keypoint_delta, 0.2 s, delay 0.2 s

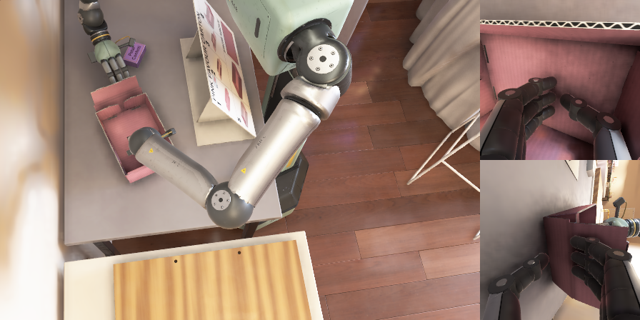R -274 1228 759, 43 44 -79, 21 -90 -39, 30, tips 0 -25 145, 23 23 147, 0 23 147, -23 23 146. L -196 1265 558, -18 93 32, 44 36 -82, 4, tips 0 9 142, 23 -13 147, 0 -13 147, -23 -13 147. Base. Camera 1285, 8 92 39, 100 -8 0

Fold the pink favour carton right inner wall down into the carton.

R520488464501499497501489496t500499500i500502500m500501500r500501500 L501506500506504490493493514t500515506i500500500m500500500r500500499 B500500500
